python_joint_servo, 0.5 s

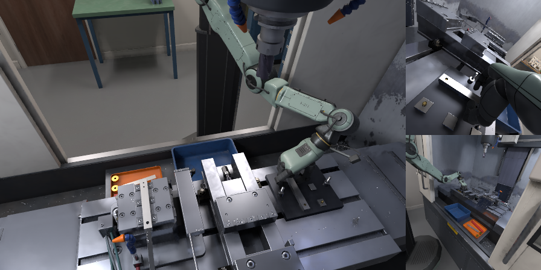R joints -58 52 51 -40 -109 100, 549 504 979, 8 3 -100, 62 -78 3, 19, tips 23 29 129, 24 81 131, 8 53 85, -13 50 75. Torso joints 669. Base. Camera 1119 414 1730, -64 -26 -73, -39 92 2
arm.servo_j([-1.019, 0.902, 0.897, -0.703, -1.900, 1.744])
arm.gripper.move(0.019)
arm.move_thumb(0.023, 0.029, 0.129)
arm.move_index(0.024, 0.081, 0.131)
arm.move_middle(0.008, 0.053, 0.085)
arm.move_ring(-0.013, 0.050, 0.075)
torso.move(0.669)
base.move(0.000, 0.000, 0.000)

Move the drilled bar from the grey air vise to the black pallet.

arm.servo_j([-1.042, 0.805, 1.262, -0.788, -1.969, 1.689])
arm.gripper.move(0.016)
arm.move_thumb(0.022, 0.031, 0.129)
arm.move_index(0.023, 0.080, 0.131)
arm.move_middle(0.008, 0.052, 0.090)
arm.move_ring(-0.013, 0.048, 0.079)
